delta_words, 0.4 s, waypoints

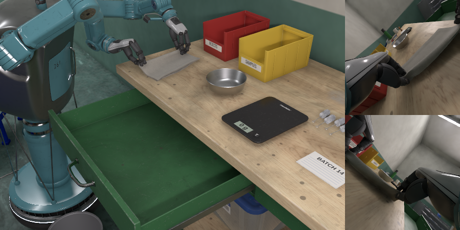R -141 649 1369, 61 66 -44, 53 -75 -39, 1, tips 15 36 124, 21 53 126, 4 52 126. L 12 665 1498, 14 97 -18, -61 22 76, 2, tips 15 -36 125, 19 -52 126, 4 -53 126. Camera 846, -2 55 84, 100 4 0

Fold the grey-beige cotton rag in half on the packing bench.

R right 15 up 32 near 15 tipaway 1 tipleft 1 close 1t502517494i499487495m501494497 L right 15 up 29 near 15 tipnear 12 tipright 9 close 2t502480493i500514494m500505497
